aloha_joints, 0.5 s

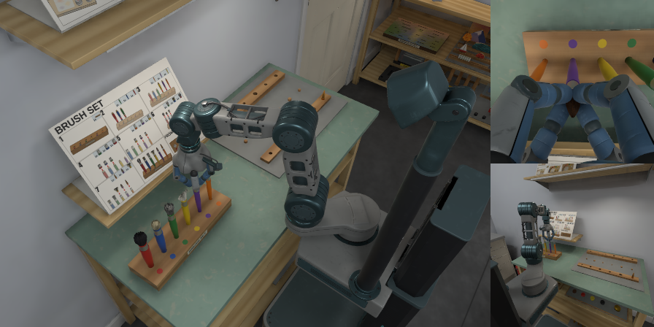R joints -42 21 5 102 0 73 -27, 503 232 201, 0 0 -100, 68 74 0, 12, tips 0 -13 156, 14 0 156, 0 18 158, -16 0 157. Torso joints 593. Base. Camera -86 751 1184, 39 -52 -76, -80 -60 0
[-0.732, 0.368, 0.083, 1.787, 0.002, 1.271, -0.465, 0.07, 0.000, -0.013, 0.156, 0.014, 0.000, 0.156, 0.000, 0.018, 0.158, -0.016, 0.000, 0.157, 0.593, 0.000, 0.000, 0.000]

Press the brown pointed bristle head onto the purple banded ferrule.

[-0.733, 0.369, 0.087, 1.798, 0.002, 1.258, -0.464, 0.00, 0.000, 0.002, 0.148, -0.008, 0.000, 0.142, 0.000, -0.009, 0.141, 0.009, 0.000, 0.142, 0.593, 0.000, 0.000, 0.000]
